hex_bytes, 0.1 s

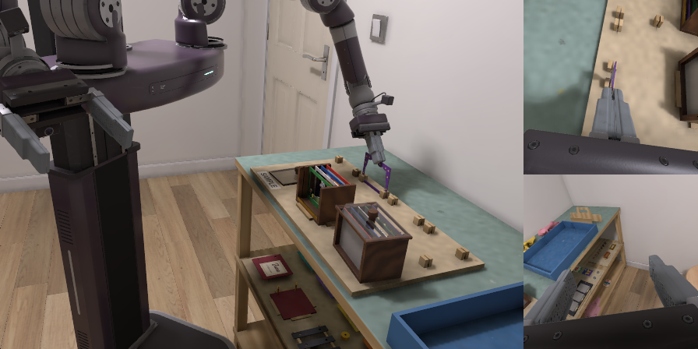R -197 188 478, 71 38 -59, -64 1 -77, 94. L 336 436 1099, 23 74 -64, -94 0 -34, 1. Base. Camera 543, 2 41 91, 100 -4 0

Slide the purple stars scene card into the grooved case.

8008008008008008000008858047757F87FF7FFFF4800800800
